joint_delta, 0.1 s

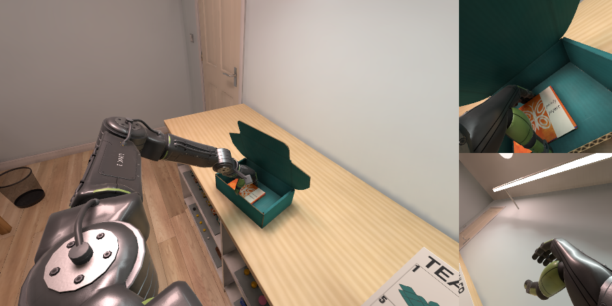R joints 57 113 -68 121 45 40 51, 397 -339 1238, 69 58 -43, 33 27 90, 44, tips 14 17 124, 21 77 125, 4 77 125, -12 77 122, -27 80 109. L joints 88 73 -119 89 65 -24 37, 503 452 866, 1 0 -100, -100 -1 -1, 96, tips 14 13 123, 21 -106 124, 4 -105 125, -12 -105 123, -27 -101 104. Torso joints 470. Base. Head 49 36. Camera 78 66 1456, 54 61 -58, 75 -66 0

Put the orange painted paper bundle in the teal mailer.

R500500500500500500500501t500500500i500500500m500500500l500499500 L506502500501512493488500t500500500i500501500m500498500r500500500l500499500
